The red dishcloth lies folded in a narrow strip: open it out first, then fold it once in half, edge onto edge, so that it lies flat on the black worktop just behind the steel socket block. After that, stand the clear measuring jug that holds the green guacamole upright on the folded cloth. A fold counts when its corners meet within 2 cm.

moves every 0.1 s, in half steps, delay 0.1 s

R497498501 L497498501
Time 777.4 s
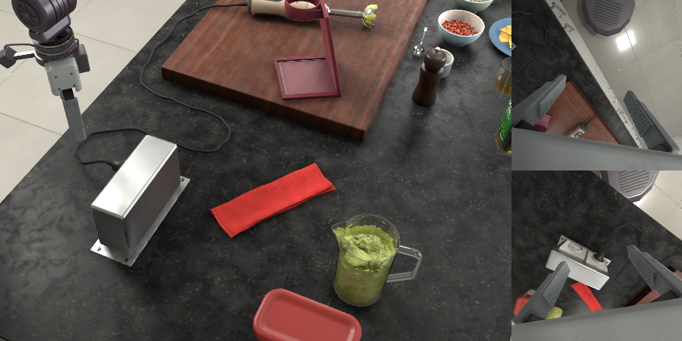C549 R424705458500600500464500593104e366619434 L410682562500600500464500593104e340608581

hold
R498498499501498498500
R503496495503496495500 L496500502
R509496489507492493500
R514494485509488489500
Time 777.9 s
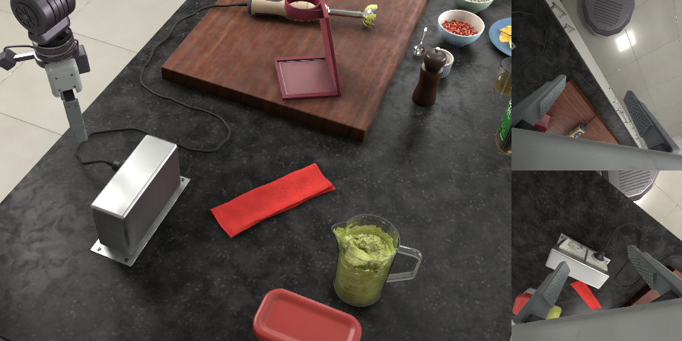C549 R424705458502600501462499593104e365619433 L410682562500600500464500593104e340608581

R519494481511484486500
R522494476513480482500
R527496472515478479500
R531498470515474476500
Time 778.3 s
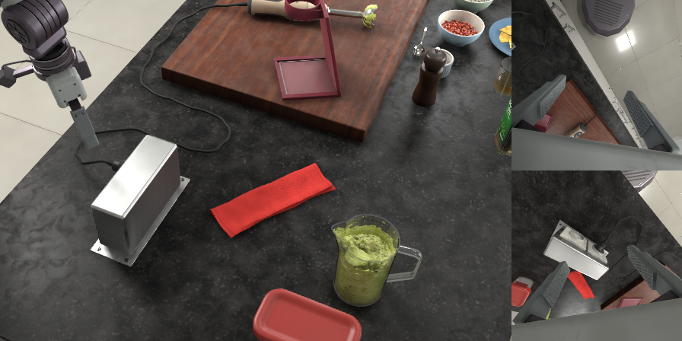C549 R429704453511599511451496587104e362623426 L410682562500600500464500593104e340608581

R536500468513472471500e480556441
R538504469513468468500e482566437
R542508470512466465500e484574438
R547510473510464461500e491580443
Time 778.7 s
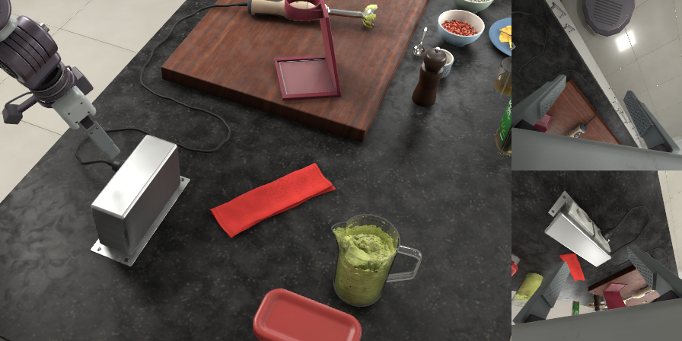C549 R437705446527593525433499574104e357634413 L409682562500600500464500593104e340608581

R553514479507460458500e498590447
R560518487504458455500e509598451
R566522496499458452500e518602459
R573522507495456450500e530604467
